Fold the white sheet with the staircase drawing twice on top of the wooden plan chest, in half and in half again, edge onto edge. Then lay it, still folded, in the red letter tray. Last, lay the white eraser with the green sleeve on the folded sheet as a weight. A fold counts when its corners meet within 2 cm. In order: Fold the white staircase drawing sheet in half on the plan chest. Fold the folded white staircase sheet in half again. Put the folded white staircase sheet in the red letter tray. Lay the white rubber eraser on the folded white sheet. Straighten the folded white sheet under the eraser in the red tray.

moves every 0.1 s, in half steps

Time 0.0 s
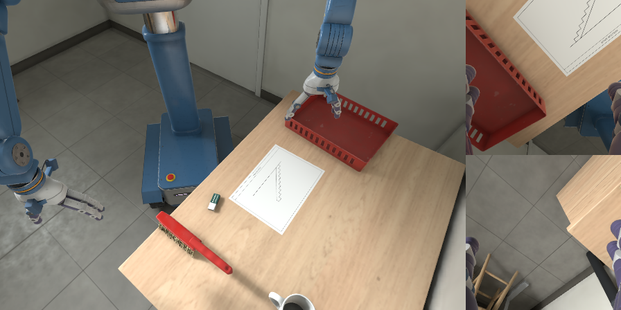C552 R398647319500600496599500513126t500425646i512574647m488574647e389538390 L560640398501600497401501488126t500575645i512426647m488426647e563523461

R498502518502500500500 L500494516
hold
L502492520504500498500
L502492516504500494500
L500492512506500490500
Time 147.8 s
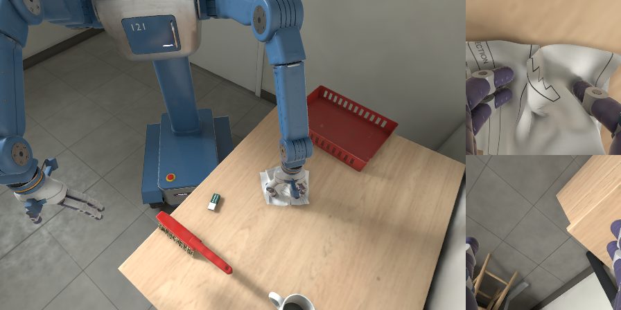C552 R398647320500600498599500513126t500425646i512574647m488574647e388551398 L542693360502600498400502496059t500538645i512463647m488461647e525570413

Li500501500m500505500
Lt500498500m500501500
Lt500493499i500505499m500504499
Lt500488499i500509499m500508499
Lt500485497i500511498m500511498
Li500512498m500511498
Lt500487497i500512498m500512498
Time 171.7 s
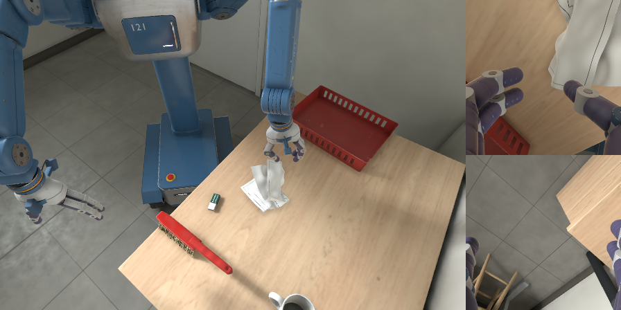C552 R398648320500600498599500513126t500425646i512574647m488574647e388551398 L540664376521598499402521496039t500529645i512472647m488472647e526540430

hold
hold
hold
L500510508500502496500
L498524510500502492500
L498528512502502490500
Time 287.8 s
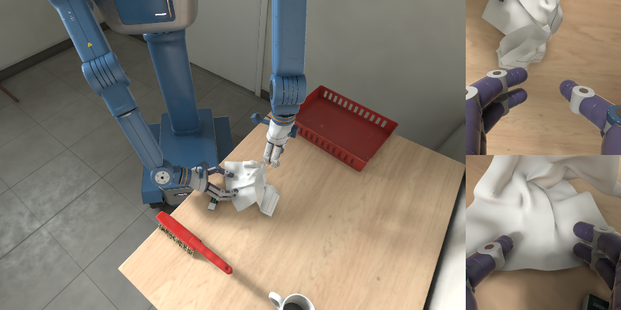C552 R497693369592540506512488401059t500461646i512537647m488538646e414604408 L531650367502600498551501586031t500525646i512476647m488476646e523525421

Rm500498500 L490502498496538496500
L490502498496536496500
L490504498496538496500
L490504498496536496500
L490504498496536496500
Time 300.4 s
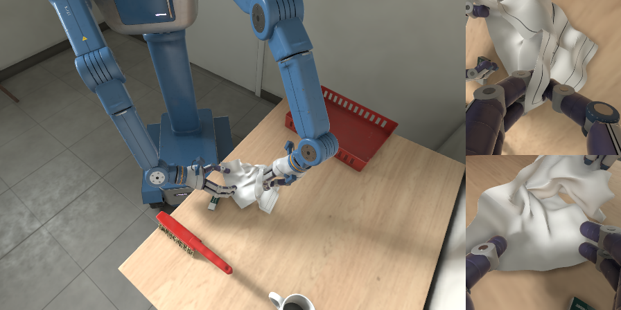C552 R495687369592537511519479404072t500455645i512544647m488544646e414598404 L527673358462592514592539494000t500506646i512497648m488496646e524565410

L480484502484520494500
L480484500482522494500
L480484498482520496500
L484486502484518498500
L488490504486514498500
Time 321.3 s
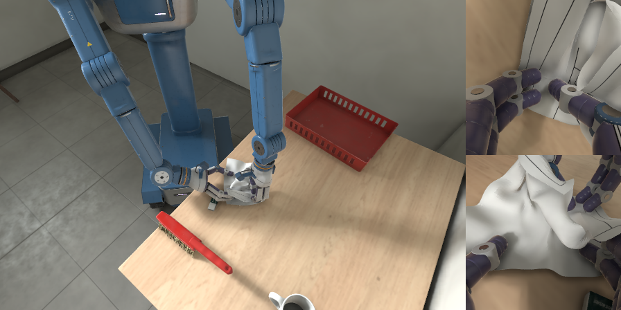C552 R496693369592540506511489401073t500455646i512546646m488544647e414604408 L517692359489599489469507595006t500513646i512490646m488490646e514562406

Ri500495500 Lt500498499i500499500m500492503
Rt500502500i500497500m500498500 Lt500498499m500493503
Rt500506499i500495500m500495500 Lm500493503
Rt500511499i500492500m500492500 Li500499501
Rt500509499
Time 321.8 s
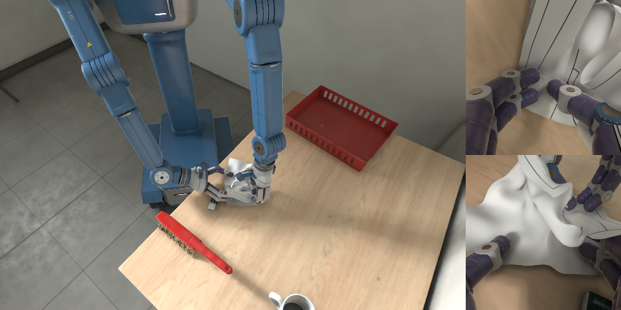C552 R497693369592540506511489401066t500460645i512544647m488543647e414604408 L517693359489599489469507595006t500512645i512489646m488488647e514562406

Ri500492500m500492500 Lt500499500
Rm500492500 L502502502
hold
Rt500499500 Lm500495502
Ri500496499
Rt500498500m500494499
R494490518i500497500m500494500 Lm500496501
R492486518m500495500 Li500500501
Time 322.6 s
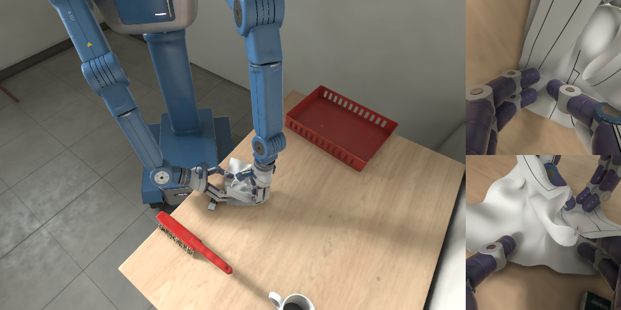C552 R497693369592540505511489401061t500464645i512541647m488542647e414604408 L517693359489599489469507595006t500511645i512489647m488488647e514562406

R488480516t500498501 Lt500500501
R482474512502500500500i500497500 Li500499500m500497501
R476472508502502500500 Li500499500m500498501
R470474506504502500500 Lm500499501
R464476505 Lt500501500
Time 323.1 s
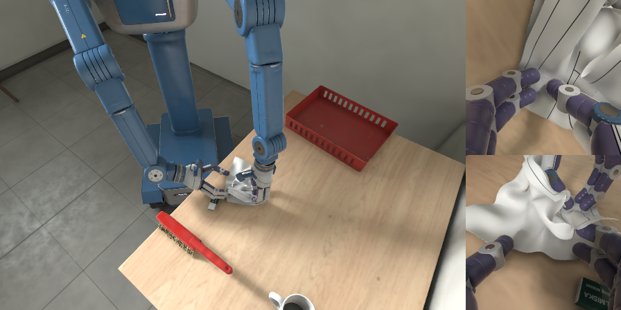C552 R492690369591541505509491401060t500462646i512539647m488537647e414595403 L517693359489599489469507595006t500511646i512489647m488487648e514562406

R460478501t500501500 Lm500500501
R456480497t500493500i500505500m500506500 Li500500499m500501500
R458480499
R470482500
R486486502 Lm500501499
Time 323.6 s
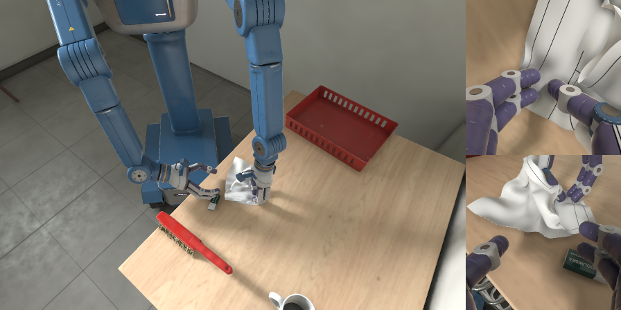C552 R482686367591541505509492401070t500455646i512543647m488542647e410588398 L518693359489599489469507595006t500512646i512489646m488488648e514562406

hold
Rm500501500 Lt500501499
hold
Lt500501500i500500501
Li500499500m500501499
R500496506 Lt500495498i500503499m500505498
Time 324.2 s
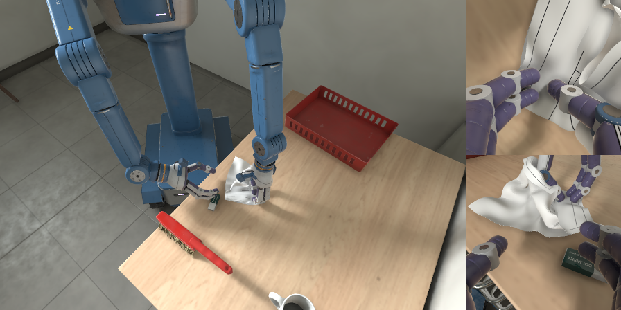C552 R481685367591541506510492401072t500455646i512544647m488543647e410588398 L518693359489599489469507595007t500512645i512489646m488488646e514562406

Lt500491496i500507497m500508497
R500496506 Lt500489495i500508497m500509497
hold
Lt500492497
Lt500494498i500501500
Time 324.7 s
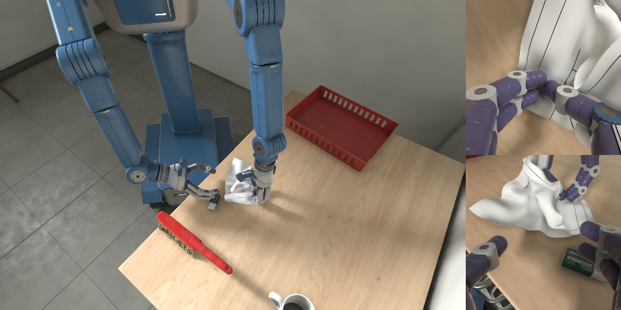C552 R481686367591541506510492401072t500455646i512544647m488543647e410588398 L518693359489599489469507595000t500507643i512495644m488490646e514562406

Lt500496498m500507498
Lt500499500i500500501
R500494508 Lt500501501i500499501m500500501
Lt500502501i500498501m500498501
Lt500502501m500498501
Lt500502502i500498501m500498501
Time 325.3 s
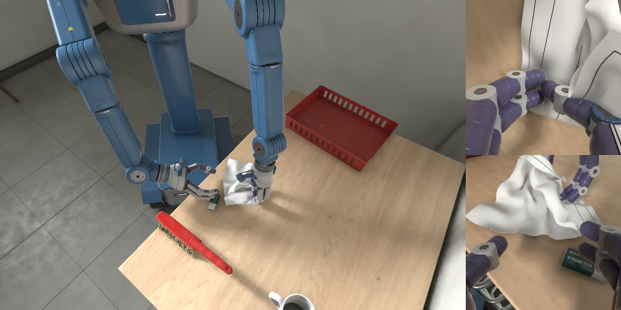C552 R481686367591541505510492401072t500455646i512544647m488543647e410588398 L518693359489599489469507595000t500506643i512494645m488495645e514562406

Lt500503502i500498501m500498501
hold
hold
hold
R526490508500498498500t500493500i500508500m500508500
R552488507498498498500t500490500i500510500m500510500 Lm500497501
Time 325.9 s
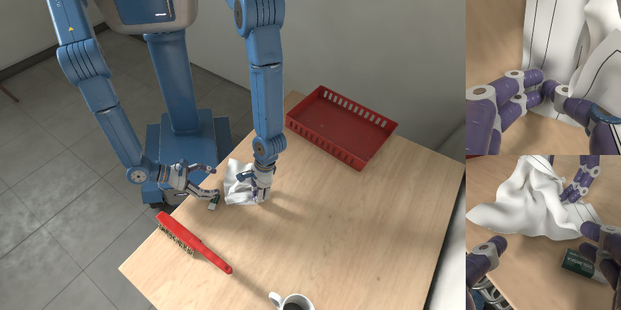C552 R482686367591541506510492401072t500455646i512544647m488544647e411589399 L518693359489599489469507595000t500507644i512492646m488495645e514562406

R564492509
R562500509
R550514511500504500500 Lt500503501
R536524513
R516520514500504500500
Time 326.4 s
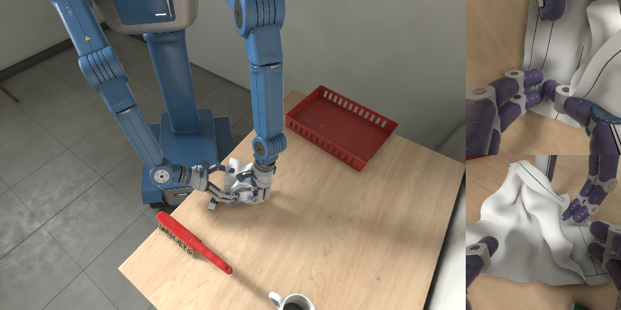C552 R499690367591540505510491401091t500445646i512553647m488553647e415600407 L518693359489599489469507595000t500507644i512492646m488494645e514562406

R498506512
hold
Rm500501500
hold
hold
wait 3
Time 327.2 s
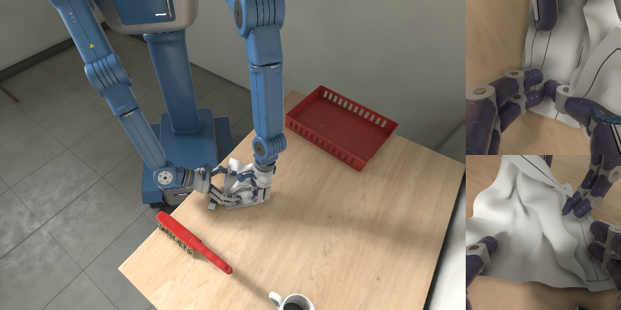C552 R499692367591540504508491401091t500445646i512553647m488553647e415606409 L518693359489599489469507595000t500508644i512492646m488494645e514562406

R494490516498506500500
R490496516498510504500m500501499
R490496516
Rm500501499
R492494514
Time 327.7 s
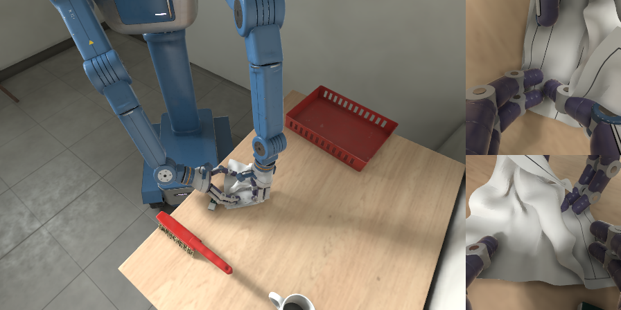C552 R499693367591542500504491400091t500445646i512553647m488554646e416603408 L518693359489599489469507595000t500509644i512492646m488494645e514562406

R492494514498500500500m500501500
hold
hold
R492494514502502502500
R492494514506504502500
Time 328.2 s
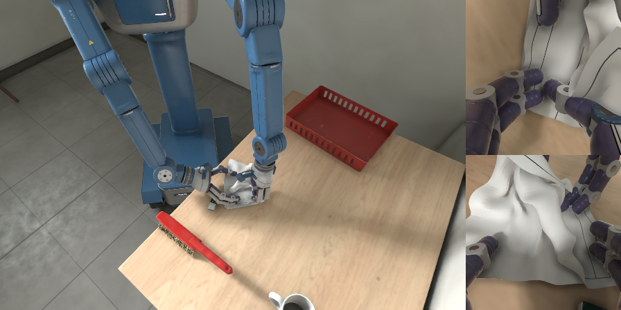C552 R499693367591542500504492400092t500445646i512553647m488555646e416602408 L518693359489599489469507595000t500509644i512492646m488494645e514562406

Rm500500501
Rm500499501
hold
hold
hold
Rm500499500 L492494514504494510500
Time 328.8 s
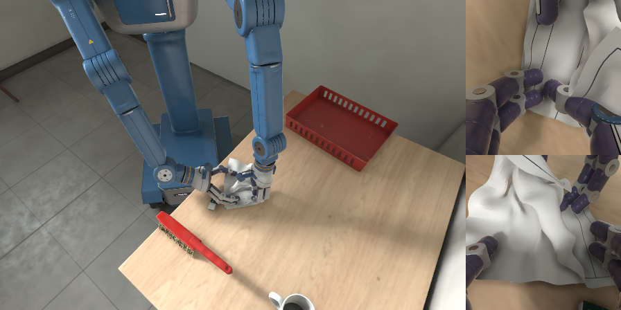C552 R499693367591542499503492400092t500445646i512553647m488554647e416602408 L518693359489599489469507595000t500509644i512492646m488493645e514562406

L486490526506488518500
L485490532506488518500m500499501
L485492536504490516500
L483494538502492514500
R494494514 L483496540502492514500
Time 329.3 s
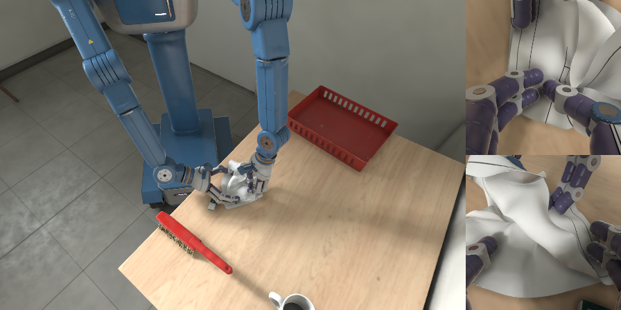C552 R499693367591542499503492400091t500445646i512553647m488552647e416602408 L514691366477597491460499591000t500507644i512492646m488488648e518559408

Rm500502500 L483498542502492514500
L487500536502494512500
Rm500503500 L490500522502496508500
Rm500503500 L494500512
Rm500504500
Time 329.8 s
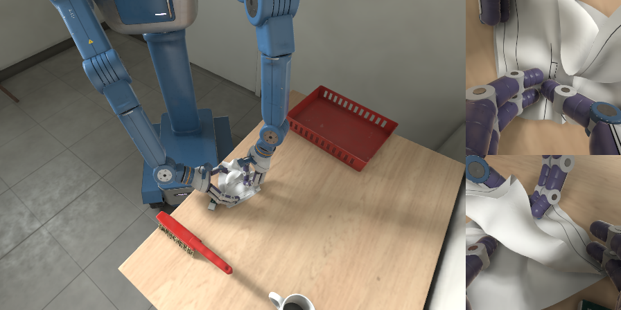C552 R499693367591542499503492400091t500444646i512553647m488552647e416602408 L511690372470595492455494589000t500506643i512492646m488489647e520558409

Rt500502499
L498502506
Rt500502500m500505500 L500508502500502500500
L504514498498504500500
Rm500505500 L508514494496510500500
Rm500505500 L514510492494514496500
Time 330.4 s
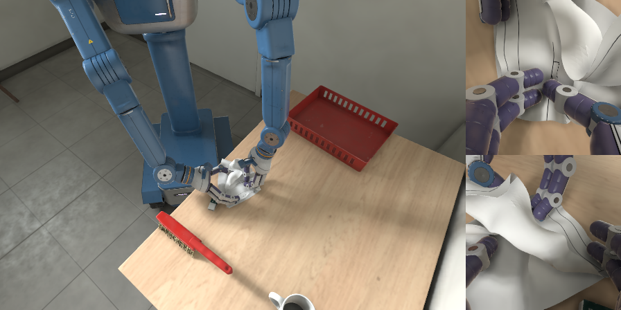C552 R499693367591542499503492400091t500445645i512553647m488553647e416602408 L512692371470595492459495591000t500508644i512492646m488492646e521560409

Rm500505500 L520506486494522492500
Rm500506500 L526504478492528490500
L526502472492532488500
R494494514504500500500 L522500472494532488500
L512500482496520492500
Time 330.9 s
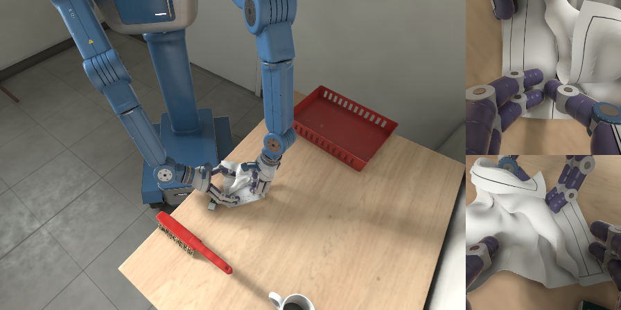C552 R499693367591542499502492400091t500447645i512553647m488555647e416602408 L517692365476597493482502598000t500509645i512492646m488495645e520563408

Rt500499500
L502500500
Rt500498500m500502499
Rm500501499
R492494514t500498501
Rm500500499
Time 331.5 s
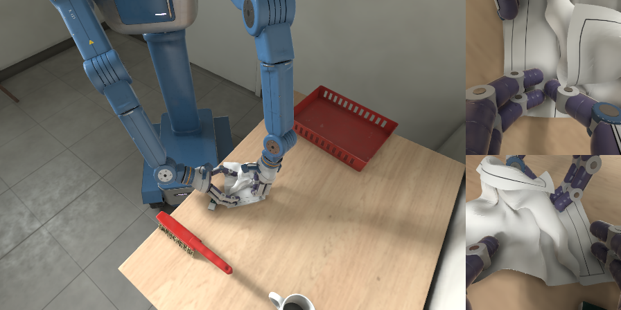C552 R499693367591542499503492400092t500446646i512553647m488556646e416603408 L518692364477597493485503599000t500509645i512492646m488495645e519563408

Rt500498500m500500501 L508490490502506498500t500502501i500497501m500495502
Rm500499501 L522472470506516496500t500510501i500490501m500487502
L524462470506524494500t500517501i500483501m500480502
Rm500498501 L516458484502532494500t500517500i500483500m500481500
L508458496500538496500
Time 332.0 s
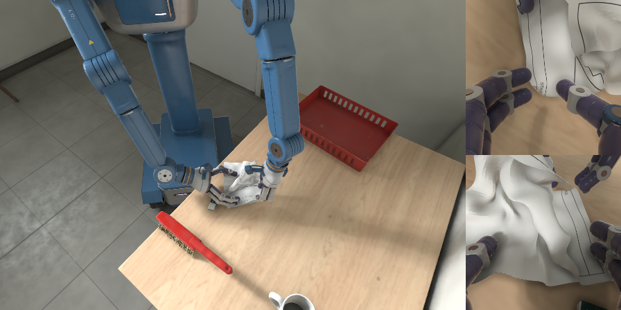C552 R499693367591542499502492400093t500444646i512553647m488556646e416602408 L522687359480598499499500600023t500521646i512480647m488481647e518561408

L506456502500540496500
Rm500498500 L504458504500538496500
L502460506500538496500
L500466506500538496500
Rt500500499m500497500 L498474508502538496500
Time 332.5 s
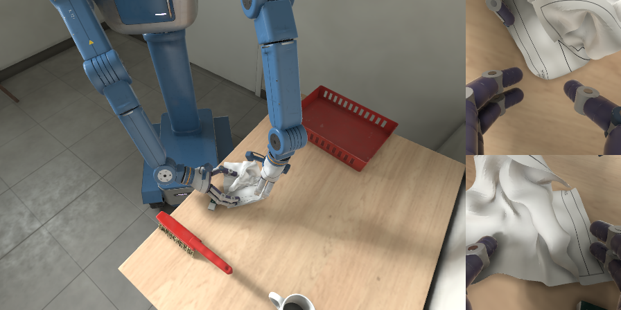C552 R499693367591542499502492400093t500444646i512553647m488555646e416603408 L523675359484599506537501593040t500529646i512472647m488472646e518553408

L496482508502538496500
L494484506502538494500
Rm500496501 L494486508502538494500
L494488510502538494500
L494488510500538494500
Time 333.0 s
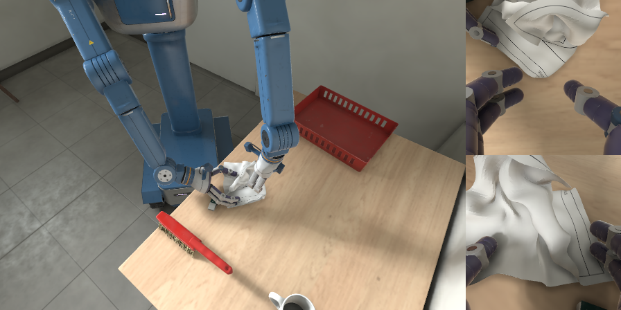C552 R499693367591542499503492400093t500444645i512553647m488555646e416603408 L521671360492599511567497574040t500529646i512472647m488472646e514549408

Rt500501501m500495501 L492488510500538494500
L492488510502536494500
L492488510502538494500
L492490510502538496500
Rm500495501 L490492510500538496500
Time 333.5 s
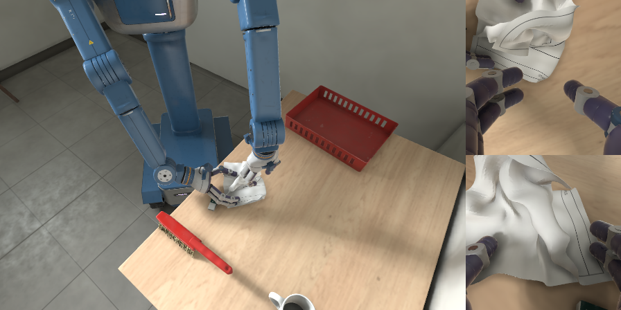C552 R499693367591542499503492400093t500445646i512553647m488555646e416603408 L519669362501599513589493546040t500529646i512472647m488472646e509545407

Rm500494501 L490492512500538494500
L490494512500538494500
Rt500501500 L488496512500536492500
Rm500494501 L486496512498536488500
L484498516496536486500
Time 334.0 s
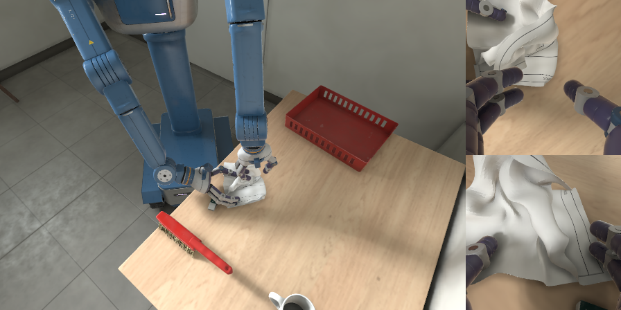C552 R499693366591542499502492400092t500445646i512553647m488555647e416603408 L516667365512599510598487513040t500529646i512472647m488472646e503541407

Rm500494501 L482502516494536486500
Rm500493501 L480504516494534488500
L480506516496534488500
L482508518496536486500
L482508518496536486500
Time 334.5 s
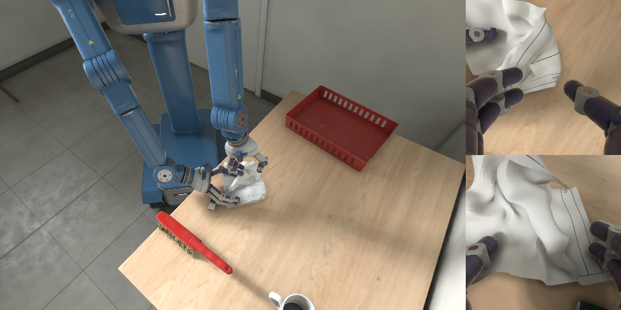C552 R499693366591542499502492400092t500445646i512553647m488554647e416603408 L511669368525597499595475481040t500529646i512472647m488472646e492538407

L482508520496536486500
L484510522496536486500
L488508518496526490500
L494504512498512496500
hold
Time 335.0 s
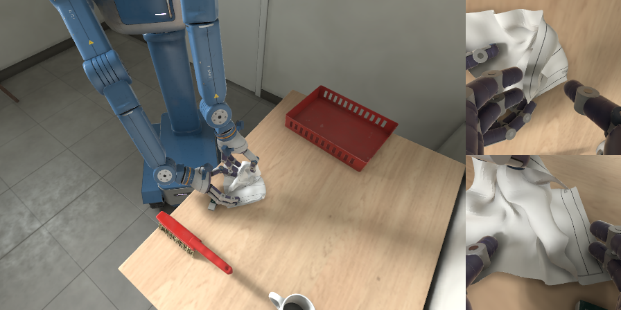C552 R499693366591542499502492400092t500445646i512553647m488554647e416603408 L507670371533594489585466459040t500529646i512472647m488472646e483538407

hold
Rm500492500 L502504506498500500500
L490518500496496496500
L478530496492494494500
L484530496490494494500
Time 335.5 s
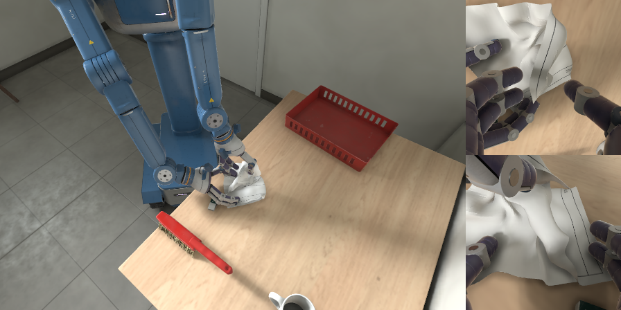C552 R499693366591542499502492400092t500445646i512553647m488554646e416603408 L506673370534593488585464461040t500529646i512472647m488472646e480541407

L502520496492496494500
L514510498494496496500
Rm500493501 L516502500
Rt500501499 L512500504
hold
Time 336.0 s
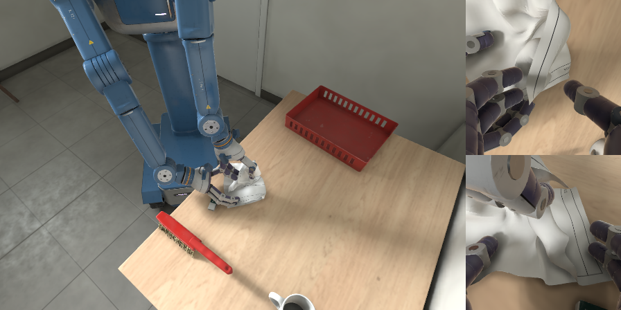C552 R499693366591542499502492400091t500445645i512553647m488554646e416603408 L507676368538591485585459466040t500529646i512472647m488472646e481544406

hold
Rt500499500
Rt500499501
Lt500495500i500505500m500504500
hold
Lt500495500i500505500m500504500
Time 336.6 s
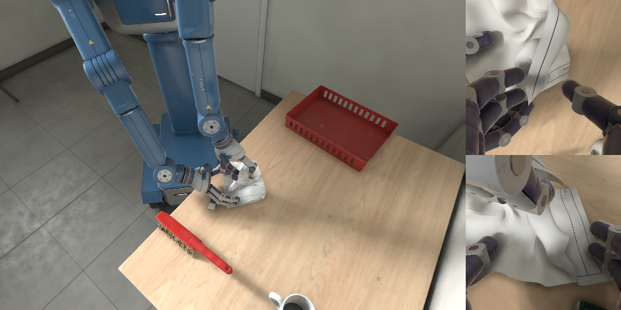C552 R499693366591542499502492400091t500445646i512553647m488554646e416603408 L507676368538591485585459466034t500526646i512475647m488475646e481544406

Lt500495500i500505500m500504500
Lt500495500i500505500m500504500
Lt500495500i500505500m500504500
Lt500495500i500505500m500504500
Lt500495500i500505500m500504500
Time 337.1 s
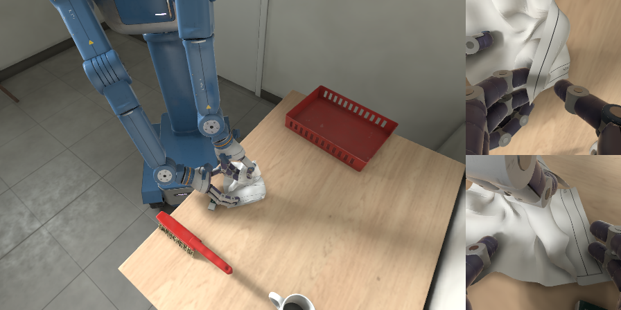C552 R499693366591542499502492400091t500445646i512553647m488554646e416603408 L507676368538591485585459466020t500519646i512482647m488480646e481544406

Lt500495500i500505500m500504500
Lt500495500i500505500m500504500
Lt500495500i500505500m500504500
Rm500494502 Lt500495500i500505500m500504500
Lt500495500i500505500m500504500
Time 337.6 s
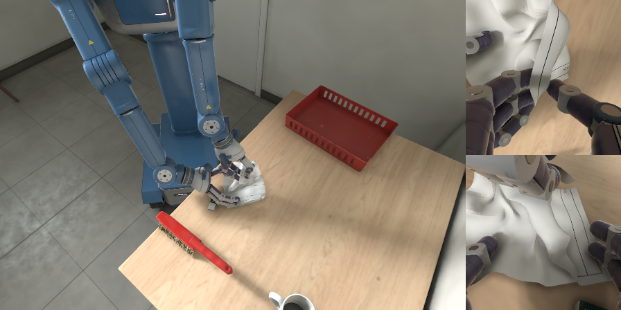C552 R499693366591542499502492400091t500445646i512553647m488554647e416603408 L507676368538591485585459466006t500511646i512489647m488486646e481544406

Lt500495500i500505500m500504500
Rm500494501 Lt500495500i500506500m500504501
Rt500500499 L502502506t500494499i500506499m500505500
Lt500495499i500507499m500506499
Rm500495500 Lt500498499i500507499m500508499
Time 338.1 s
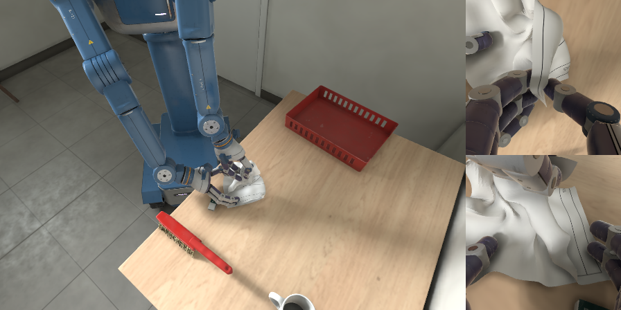C552 R499693366591542498502491400091t500445645i512553647m488553647e416602408 L507676368538591485585459466000t500508647i512494648m488489648e481545406

hold
Rt500500501 Li500503499m500508499
Lm500509498
Lt500493497i500505498m500505498
Rm500495500 Lt500489495i500509496m500508496
Lt500485493i500511495m500510495
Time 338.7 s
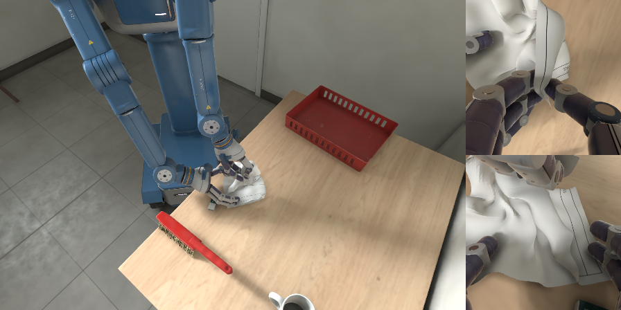C552 R499693366591542499502492400091t500445646i512553647m488554647e416602408 L507676368538591485585459466000t500509647i512497648m488494648e481545406

Li500511495m500510495
hold
hold
Rm500495501 L498500520498510498500
R492496518502498500500 L497502534496520496500
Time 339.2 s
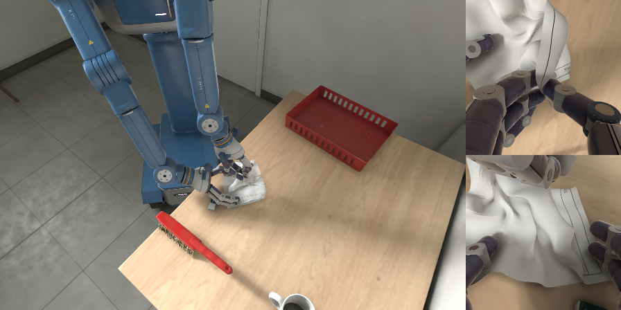C552 R499693366591542499502492400091t500445646i512553647m488554646e416603408 L507676368538591484584459464000t500508646i512497647m488495647e480544406

L495502542496526496500
L495504544496526496500
L495504542496526496500
L495506540496528496500
Rm500496501 L493508536494528496500
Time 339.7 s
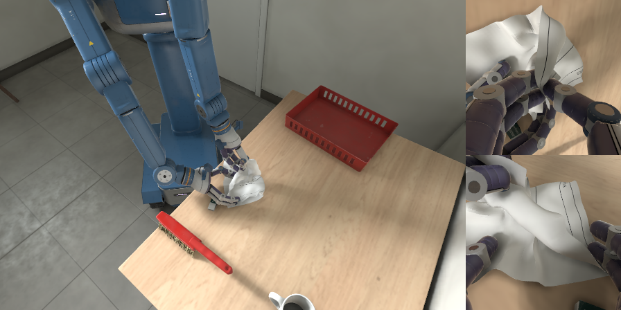C552 R499693366591541499503491400091t500445646i512553647m488553647e415604408 L504677378535589470570454445000t500508646i512497648m488496647e477544406

Rt500500499 L493510536494530494500
Rm500497500 L493510536496528494500
L493508534496524496500
L496504520498516498500
L498502508
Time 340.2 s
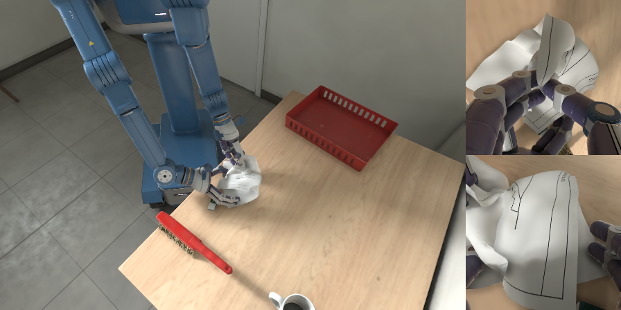C552 R499693366591541499503491400091t500445645i512553647m488553646e415604409 L503679384531586460556450434000t500508646i512497647m488495647e476547406

Rm500497501 L500500504
hold
Rt500500501
Rm500498501
hold
hold
hold
hold
hold
Rt500499500
hold
Rm500499500
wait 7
Rt500498500
hold
hold
Rm500499500
Rm500500501
hold
hold
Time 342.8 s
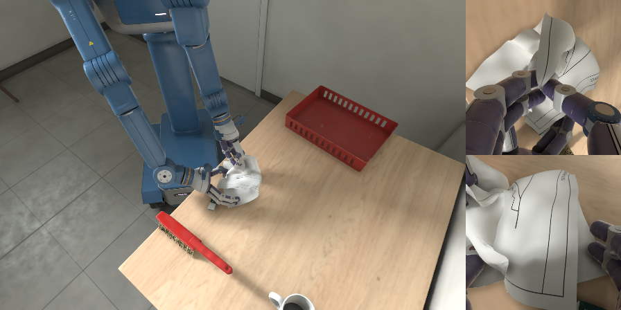C552 R499693366591541499503491400091t500445646i512553647m488553647e415604408 L502679384531586460556450434000t500508646i512497647m488495647e476547406

Rm500501500
Rm500501500
Rt500498499
hold
hold
Rm500501500
hold
hold
Rt500499500
Rm500501500
hold
Rt500499501
hold
Rm500501500
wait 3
Rm500501500
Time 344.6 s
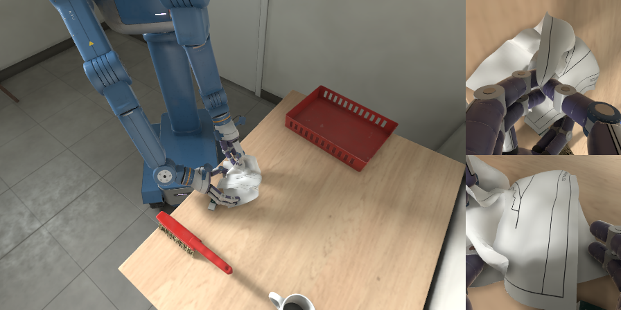C552 R499693367591541500504492400091t500445646i512553647m488554646e415604409 L503679384531586460556450434000t500508646i512497647m488495647e476547406

hold
hold
hold
hold
hold
Rt500498499
hold
hold
hold
Rt500498500
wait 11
R490492518t500500501m500499501
R472476512504498500500t500512500i500489499m500488500
R450460507504496498500m500488500
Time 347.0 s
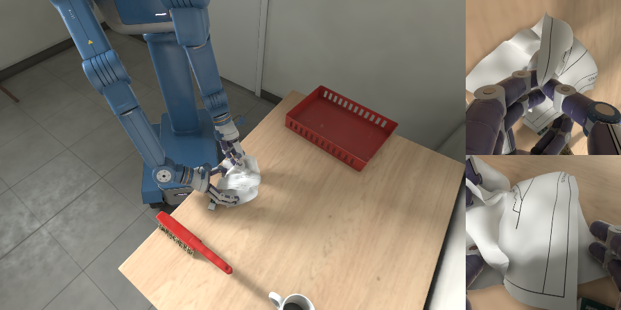C552 R497692367591542500504492400087t500447646i512551647m488552647e415600407 L503679384531587460556450434000t500508646i512497647m488495647e476547406

R432450499508498498500i500489500m500489500
R428456499512498498500t500505500i500488500m500488500
R440466497522504500500t500503500i500488500m500488500 L498494504
R456472499532510499500t500505500i500488500m500488500 L498492504
R464474499536514499500t500511500i500490500m500490500 L500488504
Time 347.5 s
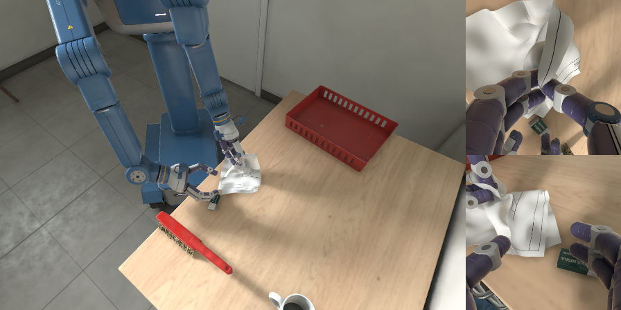C552 R481684364591541503500508400057t500459645i512533646m488533647e410586398 L502678384531587460556450434000t500508646i512497647m488495647e475547406

R470474500534514499500t500512500i500495500m500495500 L500486504
R482480500534514501500t500508500i500499500m500499500 L500486504
R494488504536516501500t500510498i500490498m500490498 L498486504
R500492506536516501500t500504500i500498500m500498500 L498488504
R502494508534514499500t500509498i500493499m500493499 L498490504
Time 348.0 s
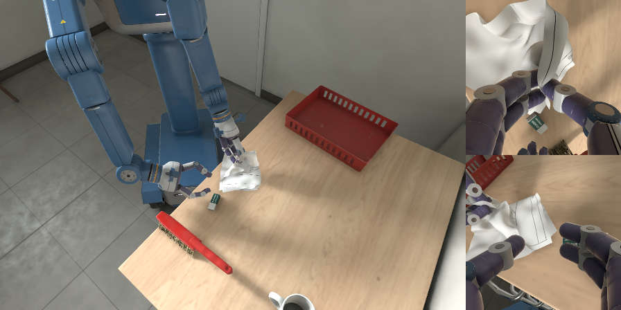C552 R477681363591541503485539409032t500474645i512523646m488523646e408582396 L503675384531587460556450434000t500508646i512497647m488495647e474544407

R504494508534514499500t500499501i500503501m500503501
R502492508534516501500t500498501 L500496504
R502492506534516501500
R502492506532514499500
R502494508520508500500
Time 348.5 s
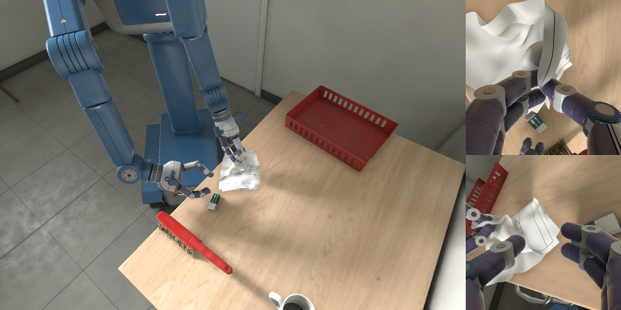C552 R478680363591541503474563426035t500473646i512525647m488526647e409582396 L503675384531587460556450434000t500508646i512497647m488495647e474543407

hold
hold
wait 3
L498498506
hold
L498496506
